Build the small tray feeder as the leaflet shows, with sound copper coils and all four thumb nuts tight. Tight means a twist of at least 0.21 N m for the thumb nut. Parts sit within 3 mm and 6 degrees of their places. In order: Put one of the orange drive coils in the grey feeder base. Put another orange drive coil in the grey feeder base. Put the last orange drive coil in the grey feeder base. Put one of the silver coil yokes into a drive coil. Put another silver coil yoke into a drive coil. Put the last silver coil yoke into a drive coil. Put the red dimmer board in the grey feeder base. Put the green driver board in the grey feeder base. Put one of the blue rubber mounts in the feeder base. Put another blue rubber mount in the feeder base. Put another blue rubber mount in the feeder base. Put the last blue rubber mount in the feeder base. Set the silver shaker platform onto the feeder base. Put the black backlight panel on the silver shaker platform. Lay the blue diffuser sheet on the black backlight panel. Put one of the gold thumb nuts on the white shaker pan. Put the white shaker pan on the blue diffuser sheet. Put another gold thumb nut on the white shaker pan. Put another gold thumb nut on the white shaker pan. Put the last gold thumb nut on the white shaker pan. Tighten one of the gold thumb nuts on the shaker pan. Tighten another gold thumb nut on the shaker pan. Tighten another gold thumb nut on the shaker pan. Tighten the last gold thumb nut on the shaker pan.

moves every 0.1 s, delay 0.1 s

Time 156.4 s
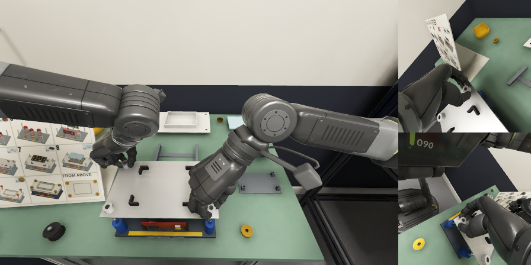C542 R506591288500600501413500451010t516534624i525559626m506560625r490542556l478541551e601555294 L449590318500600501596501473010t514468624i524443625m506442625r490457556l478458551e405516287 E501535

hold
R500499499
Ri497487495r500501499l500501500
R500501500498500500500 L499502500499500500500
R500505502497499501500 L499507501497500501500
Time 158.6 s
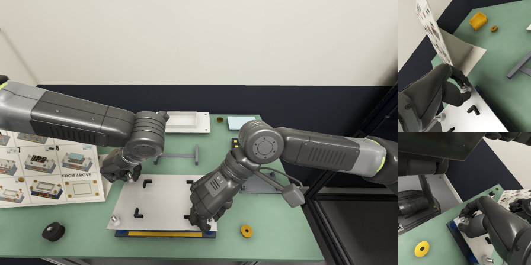C542 R506603288498600497413497451012t516533624i524560626m506560625r490543556l478542551e601563293 L449603318499600497596500473012t514469624i524443625m505441625r490457556l478458551e406523292 E501535

R500484500500504500500t500499500i500502500m500502500e502488500 L500484499500502500500t500501500i500498500m500498500
R501471502500510500500i500500499m500500499e505479498 L499470499500506500500t500501500i500498500m500498500
R508465511501518500500t500498500i500503500m500503500r500500501 L492459499500515500500t500504500i500494500m500494500r500500501l500500501
R515467522500525500500t500491500i500509500m500508500r500499502l500500503 L482455498500523500500i500492500m500493500r500500503l500502504e468481465
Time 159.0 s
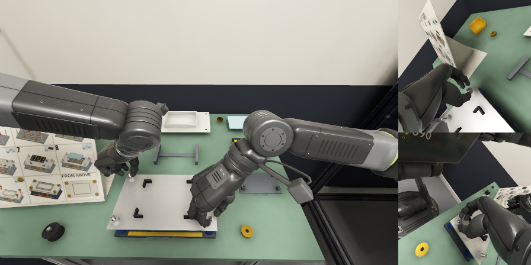C542 R506595289498600497409497459014t516532624i525561625m506561625r490543556l478542551e602558292 L448594317499600497594500467015t514470624i524441625m505439625r490457556l478458551e405520289 E501535

R521477533500529500500t499486500i499514500m500514500r500498506l501498505 L470458499500527500500t501504500i500492500r500501504l500501503
R524488540500530499500t499482500i499517500m500517500r500499504l501497506 L461463500501528500500m501496500r500502507l501502505
R525495543501529499500t499482500i499518500m500518500r500499506l500499503 L454469500500529500500m501498500r500501504l501500503
R524498542501528500500t500481500i500518500m500518500r500499505l500500502 L453474499500528501500m501499501r500499503l500500503
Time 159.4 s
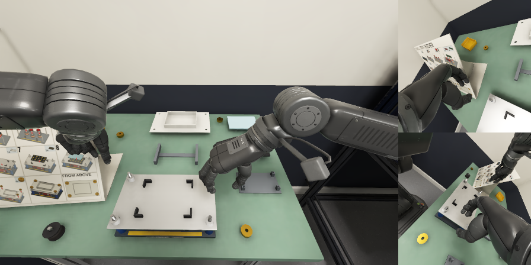C542 R515587304498600498400498499046t515517624i524577626m506578625r490541561l478540556e611552285 L435578318498600498575500434027t515475624i524432625m506432624r490459562l478460555e387516272 E501535

R526499542501529500500t500481500i500518500m500518500l500500502e513494485 L458485499500524501500r500500502l500500502
R527499542500530499500t501483500i500515500m500517500r500500502 L468496499501519501500
R528498544501530499500t500488499r500500501 L482501499500512501500
R528499545501530499500i500505499m500506500l501500501 Lr500500502l501500501
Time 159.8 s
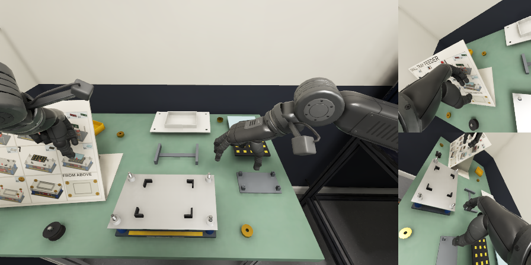C542 R527587324498600499411498545094t515492624i524601626m506601625r490540566l478540558e618550278 L419574318497600499550501413028t515475624i524432625m507432625r490459564l478460558e369532251 E501535

R529500545501531500500t500498500 Lr500500502
R529500545501531500500 Lr500501501
R527501544501530499500i500501500l500499501e496494504 Ll500501501
R525504542500529499500
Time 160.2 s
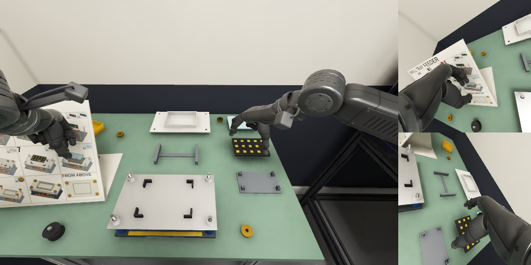C542 R537587341497600500434498575096t515490624i524603625m506603625r490540566l479540559e618550277 L419574318496600499549501413028t515475624i524432625m507432625r490460566l479460559e368532250 E501535

R523510539500529499500
R520518534501528499500
R515529524501528499500
R510538515500527499500
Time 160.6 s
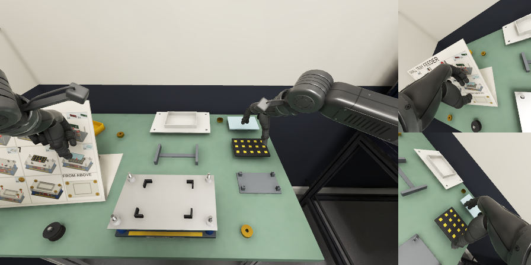C542 R547595358499600501475499597096t515490624i524603625m506603625r490540566l478539560e614551282 L419574318496600499549501413028t515475624i524432625m507432625r490460566l479461560e369532250 E501535

R504539507500523499500e491511510
R501533501501517499500
R499518498501509499500
hold
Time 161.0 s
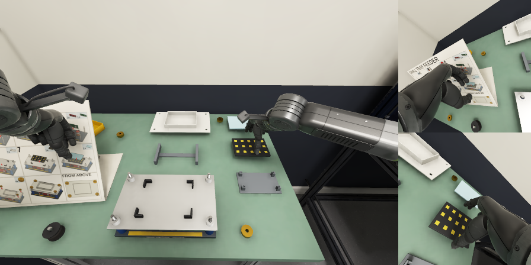C542 R548608359500600501500499600096t515490624i524603625m506603625r490540566l478539560e611555285 L419574318496600499549501413028t515475624i524432625m507432625r490460566l479461560e369532250 E501535

R500500499500501500500
hold
hold
hold
hold
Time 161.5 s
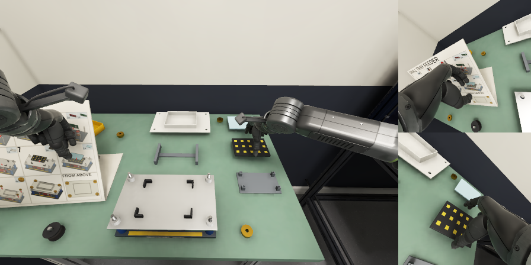C542 R548608359500600501501499600096t515490624i524603625m506603625r490540566l478539560e611555285 L419574318496600499549501413028t515475624i524432625m507432625r490460566l479461560e369532250 E501535

L501500499
hold
L501499499
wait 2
R501508500
R501516500
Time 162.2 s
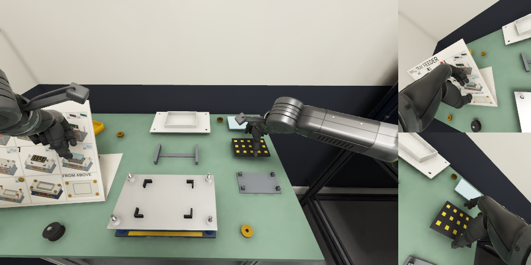C542 R548608359500600501501499600096t515490624i524603625m506603625r490540566l478539560e611555285 L419574318496600499549501413028t515475624i524432625m507432625r490460566l479461560e369532250 E501535

R501517499
R500509499
R500503499
hold
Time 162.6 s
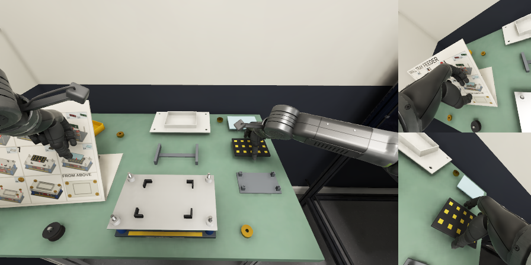C542 R548614359500600501501499600096t515490624i524603625m506603625r490540566l478539560e611558286 L419574318496600499549501413028t515475624i524432625m507432625r490460566l479461560e369532250 E501535

hold
Rt500505501i500496500m500497500
Rt500507501i500494500m500495500
Ri500495500m500495500
Rt500502500i500495500m500495500
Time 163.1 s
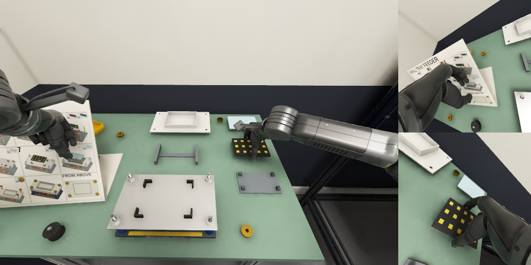C542 R548614360500600501501499600091t515494625i524599625m506601625r490540566l478539560e611558286 L419574318496600499549501413028t515475624i524432625m507432625r490460566l479461560e369532250 E501535

Rt500499500i500499500m500495500
Rt500503500i500498500m500499500
Rt500512502i500496501m500498500r500501498l501501498
Rt500520502i500493501m500495500r500500497
